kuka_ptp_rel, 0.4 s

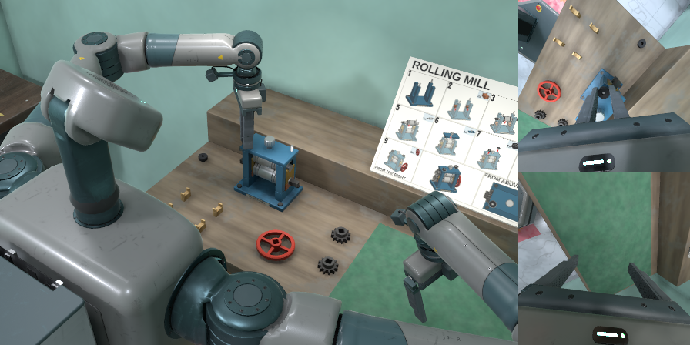R joints 89 74 -92 131 -112 91 -5, 505 -435 118, 25 -23 -94, 85 -42 33, 120. L joints 95 31 -90 90 -86 93 -165, 663 159 165, -1 0 -100, 70 71 0, 27. Torso joints 704. Base. Camera -285 -491 1008, 65 42 -64, 55 -84 1

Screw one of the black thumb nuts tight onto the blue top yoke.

R: PTP_REL {A1 0.00, A2 0.11, A3 0.01, A4 0.07, A5 0.00, A6 -0.03, A7 -0.03}
L: PTP_REL {A1 0.09, A2 0.21, A3 -0.03, A4 0.70, A5 -0.38, A6 -0.31, A7 0.55}
L: GRIP(41.6)
